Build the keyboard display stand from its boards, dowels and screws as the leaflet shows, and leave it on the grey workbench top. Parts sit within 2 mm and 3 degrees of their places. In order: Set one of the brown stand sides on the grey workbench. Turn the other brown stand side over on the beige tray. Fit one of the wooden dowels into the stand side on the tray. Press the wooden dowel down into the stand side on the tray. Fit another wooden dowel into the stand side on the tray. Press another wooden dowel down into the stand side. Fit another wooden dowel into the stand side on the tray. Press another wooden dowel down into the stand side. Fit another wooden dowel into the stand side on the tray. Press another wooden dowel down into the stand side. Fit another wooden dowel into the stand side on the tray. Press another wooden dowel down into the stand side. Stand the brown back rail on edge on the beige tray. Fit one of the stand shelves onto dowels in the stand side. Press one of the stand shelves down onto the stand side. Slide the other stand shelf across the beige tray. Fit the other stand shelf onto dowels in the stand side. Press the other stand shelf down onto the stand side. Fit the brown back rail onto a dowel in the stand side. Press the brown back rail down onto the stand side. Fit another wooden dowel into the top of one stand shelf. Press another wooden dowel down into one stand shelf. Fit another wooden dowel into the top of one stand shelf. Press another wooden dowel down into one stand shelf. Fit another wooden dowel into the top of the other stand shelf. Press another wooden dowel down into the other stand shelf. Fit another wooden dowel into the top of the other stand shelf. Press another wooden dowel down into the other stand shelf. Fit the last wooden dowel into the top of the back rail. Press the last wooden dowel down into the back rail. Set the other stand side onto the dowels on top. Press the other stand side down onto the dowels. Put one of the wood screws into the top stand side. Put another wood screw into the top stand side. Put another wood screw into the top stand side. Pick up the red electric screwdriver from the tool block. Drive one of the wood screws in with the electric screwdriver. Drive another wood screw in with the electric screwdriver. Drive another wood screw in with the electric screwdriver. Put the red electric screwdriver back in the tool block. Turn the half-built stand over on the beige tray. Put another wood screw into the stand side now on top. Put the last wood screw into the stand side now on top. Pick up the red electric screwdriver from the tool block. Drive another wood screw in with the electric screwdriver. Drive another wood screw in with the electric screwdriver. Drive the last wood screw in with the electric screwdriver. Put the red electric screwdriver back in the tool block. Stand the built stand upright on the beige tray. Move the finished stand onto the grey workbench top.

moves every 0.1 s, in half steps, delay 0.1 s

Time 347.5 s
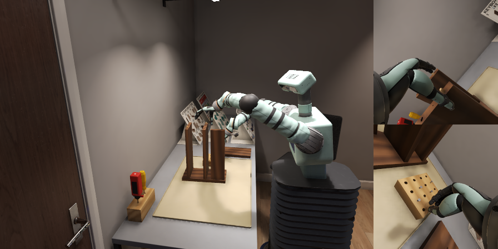C518 R550688675500600500400500494000t513534604i520547605m505547605e632622716 L521618632471595511588531464081t513510603i517411604m504410605e571576545

L501482498
hold
hold
Rt501505498m500498499
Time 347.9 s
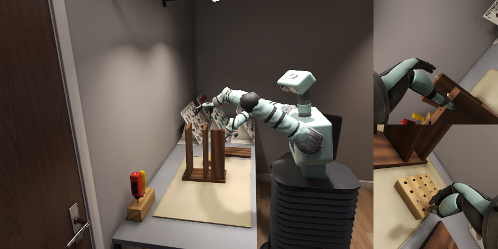C518 R550688675500600500400500494000t513534604i520547605m505547605e632622716 L521616632471595511588531464081t513510603i517411604m504410605e571575545

hold
L503500497
R504496495
L501500496
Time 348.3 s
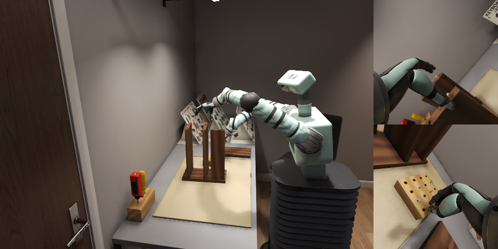C518 R550688675500600500400500494000t513534603i520547605m505546604e632622716 L521616632471595511588531464081t513510603i517411604m504410605e571575545

hold
hold
R502468480501492502500 L490502455500514500500
R501436461500486506500 L479506413500530500500
R497420445498484506500 L474508395501534498500
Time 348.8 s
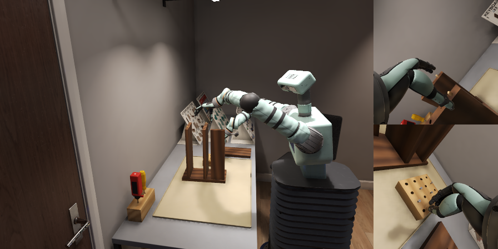C518 R550685674499600500400499492000t513534603i520547605m505546604e632621716 L520617629472595512586531460081t513510603i517411604m504410605e569576540

R495418438498482506500 L474508395499534498500e489532388
R492420441498482506500 L475508399499534498500e498532398
R489422445499484504500 L476508403499534498500
R486422442499484502500e461472483 L476508403499534498500
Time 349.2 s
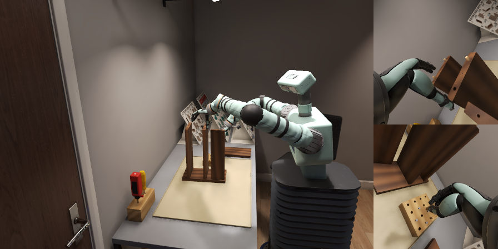C518 R548666660494600499403494477000t513535603i520547605m505546604e628614714 L514619604477595519571530437081t513510603i517411604m504410605e567585509

R484422441499484504500 L474508401499534498500
R480422438497486503500 L473508399499534498500
R479424438499486502500 L477506406499532498500
R478424439499486502500 L486502442500520500500
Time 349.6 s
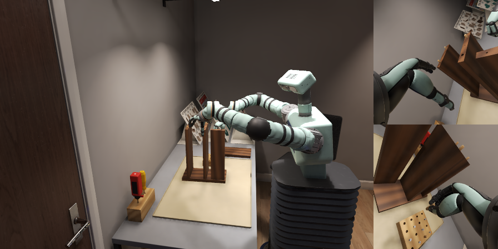C518 R544651648492600497406492468000t513535603i520547605m505546604e621609711 L509621586483596523556528422081t513510603i517411604m504410605e569592496

R477426441499486502500
R475428443499488502500 L502496499
R473428442498488501500
R470430439499488502500
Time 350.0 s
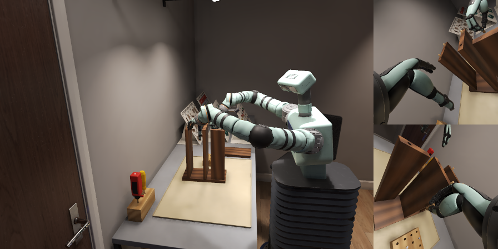C518 R538635634492600496410491458000t513535603i520547605m505546604e610603703 L507622578485596524548528417081t513510603i517411604m504410605e570596492

R464432436499488502500
R461438434499488502500
R458444436499490502500
R451456438500492500500
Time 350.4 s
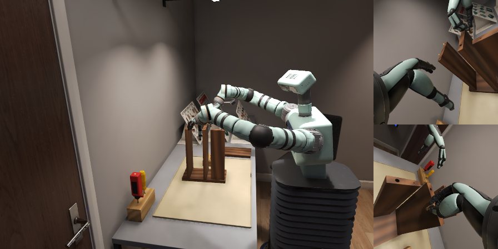C518 R530620620492600495414491449000t513535603i520547605m505546604e599597690 L507622578485596524549528417081t513510603i517411604m504410605e570596492

R451472446500494500500
R470502468
R492522493
R503518505499500502500
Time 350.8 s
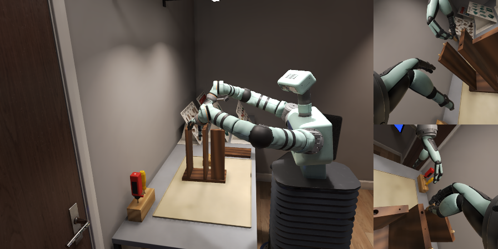C518 R520615609494600495417492445000t513535603i520547605m505546604e590595676 L507622578485596524549528417081t513510603i517411604m504410605e570596492

hold
hold
hold
hold
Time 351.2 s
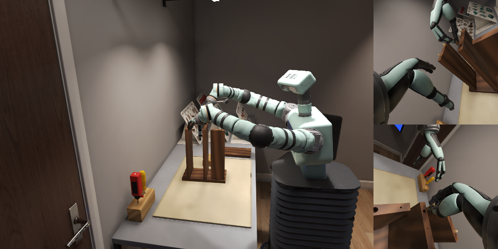C518 R520618609493600495417491445000t513535603i520547605m505546604e590597677 L507622578485596524549528417081t513510603i517411604m504410605e570596492

R502498501
R501498502 L503498503
R503498505 L503496505
L503496505
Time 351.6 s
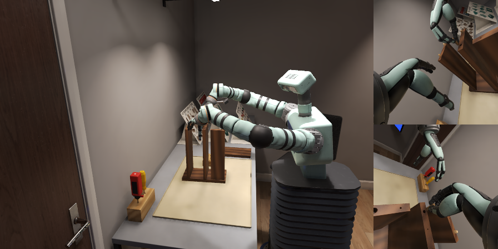C518 R520618609493600495417491445000t513535603i520547605m505546604e590597677 L507622578485596524549528417081t513510603i517411604m504410605e570596492

hold
hold
hold
R506500502
R508502502
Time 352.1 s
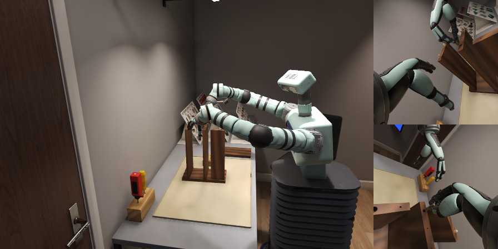C518 R520618609493600495417491445000t513535603i520547605m505546604e590597677 L507622578485596524549528417081t513510603i517411604m504410605e570596492

R508502502
R508500502
hold
hold
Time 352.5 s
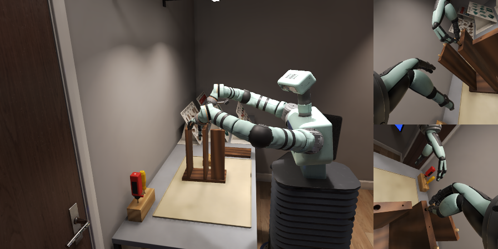C518 R521619610493600495417491445000t513535603i520547605m505546604e591597678 L507622579485596524549528417081t513510603i517411604m504410605e570596492

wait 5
R504498499
hold
R502502501
R502506501
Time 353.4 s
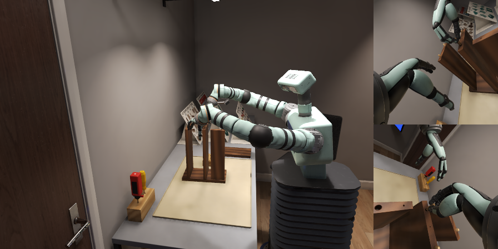C518 R521619610493600495417491445000t513535603i520547605m505546604e591598678 L507622578485596524549528417081t513510603i517411604m504410605e570596492

R504508501
R504508501
hold
R502502499
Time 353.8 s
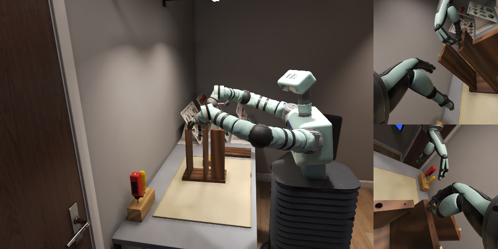C518 R521621610493600495417491445000t513535603i520547605m505546604e591598679 L507622579485596524549528417081t513510603i517411604m504410605e570596492

hold
hold
hold
hold
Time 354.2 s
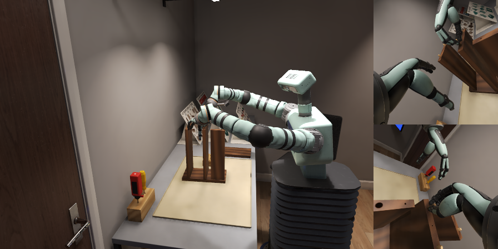C518 R521621610493600495417491445000t513535603i520547605m505546604e591599679 L507622579485596524549528417081t513510603i517411604m504410605e570596492

hold
hold
Rt500504499
Rt500501500i499500500m500501500
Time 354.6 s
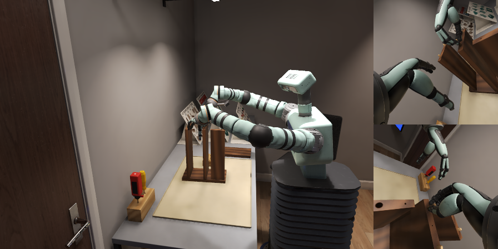C518 R521621610493600495417491445000t513535603i520547605m505546604e591599679 L507622579485596524549528417081t513510603i517411604m504410605e570596492

Rt500495501i500504500m500505501
Rt499491501i500507500m500508501
Rt499491501i500507501m500507501
hold
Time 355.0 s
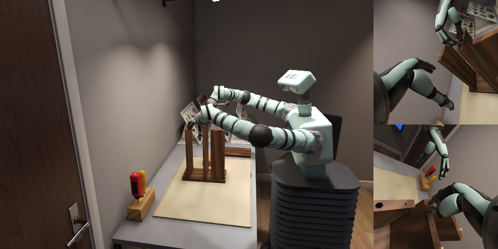C518 R521622610493600495417491445007t513530604i520550605m505550605e591599679 L507622579485596524549528417081t513510603i517411604m504410605e570596492

Rt500497500i500502500
hold
hold
hold
R502496501
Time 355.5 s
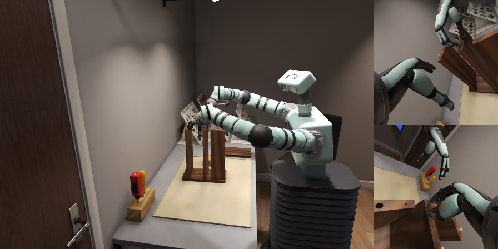C518 R521622609493600495417491445017t512524604i520554605m505554605e591599679 L507622578485596524549528417081t513510603i517411604m504410605e570596492

R504480501
R503464505
R499464527499506502500
R493474554499510502500
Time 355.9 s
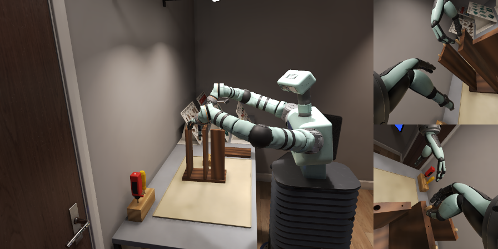C518 R521616612492600495416491447017t512524604i520554605m505554605e592596679 L507622578485596524549528417081t513510603i517411604m504410605e570596492

R491490581500514500500
R493510596500518500500 L503498505500498500500
R499530598502516499500 L508496515498486499500
R505544591504514495500 L513492527500472500500
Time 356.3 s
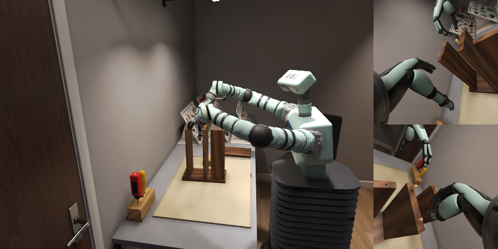C518 R519617629492600496411491456017t512524604i520554605m505554605e596597686 L507622579485596524551528418081t513510603i517411604m504410605e570596492

R511554584504514495500e530518542 L516490532500466500500
R516564575506512493500e527522537 L515490534499464502500
R518570568504510493500 L513490533499464502500
R519576564504510493500 L513490533502464501500
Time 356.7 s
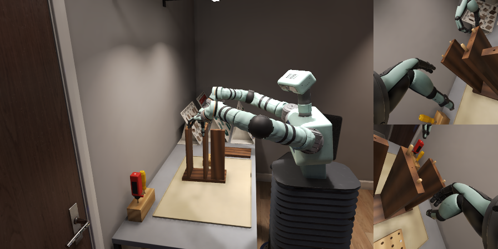C518 R521633649497600500406497465017t512524604i520554605m505554605e605604698 L509620587478596518572528437081t513510603i517411604m504410605e571586498

R521580558504510493500 L513492533502464501500e497466547
R522582552502510492500 L513492533499464502500
R523584548502510494500 L513490533499464502500
R524586547502512494500 L514490531502464501500
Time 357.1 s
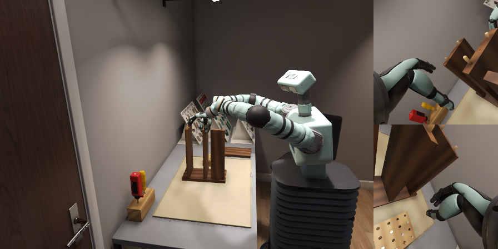C518 R525650660501600502404502472017t512524604i520554605m505554605e609609704 L511619593474596513585529456081t513510603i517411604m504410605e571580506

R525586545501512496500 L514490531502464501500
R526586541501512498500 L512490531499464502500
R526588541500514500500 L512492531499464502500
R524588538499514502500 L513492533499466502500
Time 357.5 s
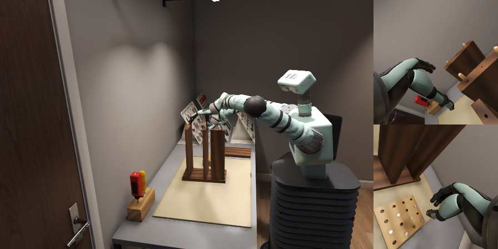C518 R531673671504600502402504482017t512524604i520554605m505554605e617619710 L514618601471595505594530484081t513510603i517411604m504410605e571573524

R524588538498516506500 L512492531499464502500
R525586536498518508500 L512492531500464500500
R517554520498512506500e513522506 L514490531500466500500
L513490529501466502500
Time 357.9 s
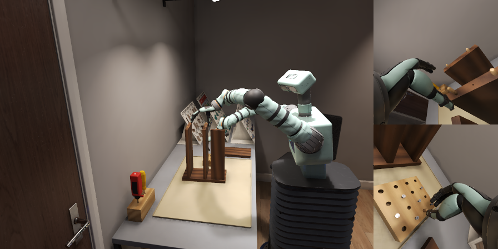C518 R535690678501600500400501493018t512524604i520554605m505554605e622626712 L516617608470595497595530507081t513510603i517411604m504410605e573570537

L508494515501478502500
R501494496 L503496503
hold
hold
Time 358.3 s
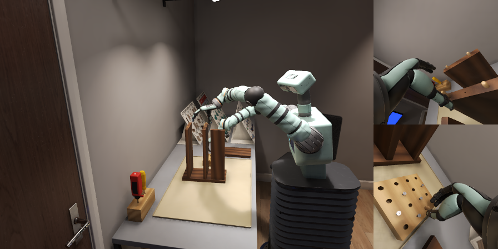C518 R535690678500600500400500494018t512524604i520554605m505554605e623626712 L517616611470595494593531520081t513510603i517411604m504410605e576569547

hold
hold
L503496497
R501496498 L502496494
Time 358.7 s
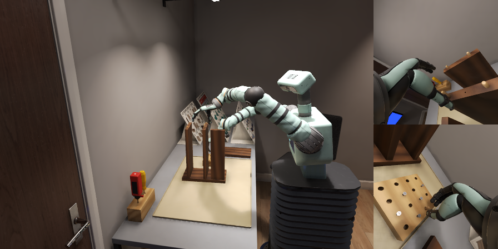C518 R535690678500600500400500494018t512524604i520554605m505554605e623626713 L517616611470595494593531519081t513510603i517411604m504410605e576569547

hold
hold
L503498497
hold
L503510497
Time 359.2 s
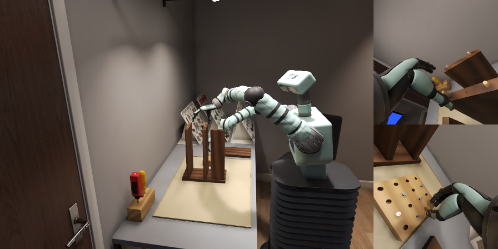C518 R535690678500600500400500494018t512524604i520554605m505554605e623626712 L517616611470595494593531519081t513510603i517411604m504410605e576569547

L503536497
L503556497e490516512
L501562496
L503560497
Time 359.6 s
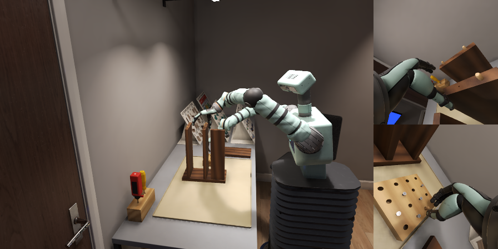C518 R535690678500600500400500494018t512524604i520554605m505554605e623626712 L517624610470595494593531519081t513510603i517411604m504410605e575571548

L503556497
L501544496
L501534496
L501526496
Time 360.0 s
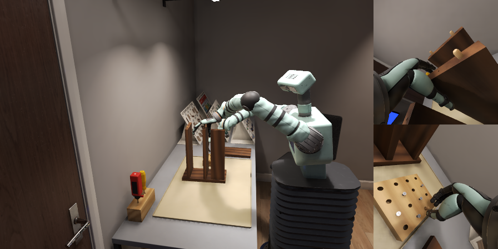C518 R535690678500600500400500494018t512524604i520554605m505554605e623626712 L516637610470595494593531519081t513510603i517411604m504410605e572576550

L501530496
R499504498 L499534498
R496518499 L498534501
R498526499 L496534501
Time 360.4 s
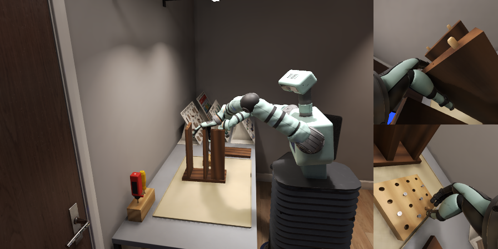C518 R536691678500600500400500494018t512524604i520554605m505554605e622627712 L517640610470595495593530520081t513510603i517411604m504410605e571578550

R498522501 L496536501
R498512501 L496536501
hold
R496500499
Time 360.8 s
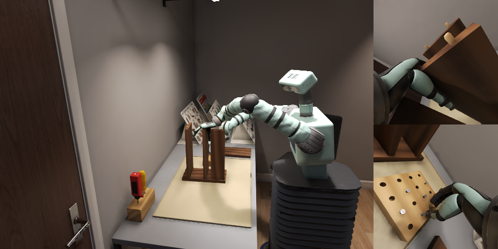C518 R536695678500600500400500494018t512524604i520554605m505554605e622629712 L516641610470595496593530520081t513510603i517411604m504410605e570579550

hold
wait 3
R493500502
hold
hold
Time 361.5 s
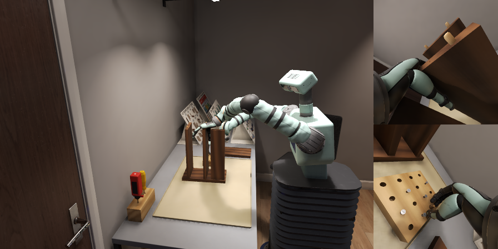C518 R535695678500600500400500494018t512524604i520554605m505554605e621630711 L516641610470595496593530520081t513510603i517411604m504410605e570579550

hold
R498500501t500504500i500497500m500496500
Rt500505500i500496500m500495500
Rt500505500m500495500
Rt500505500i500496500m500495500
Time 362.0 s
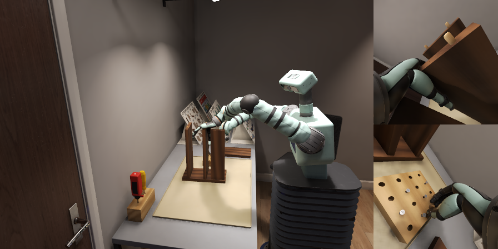C518 R535695678500600500400500494012t512527604i520552605m505551605e621630711 L516641610470595496593530520081t513510603i517411604m504410605e570579550

Ri500496500
Rt500501500i501500500m500499500
Rt501505498i500498499m500497498
Rt500500499i500499500m500499500
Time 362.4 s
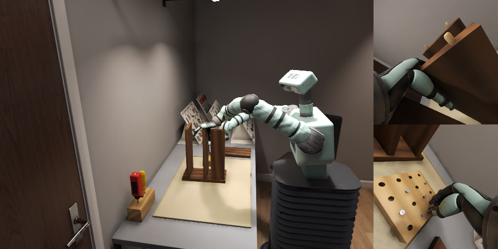C518 R535695678500600500400500494004t513531604i520549605m505547605e621630711 L516641610470595496593530520081t513510603i517411604m504410605e570579550

Rt500504499m500498499
Rt500505498i499497499m500498499
Rt501506499
hold
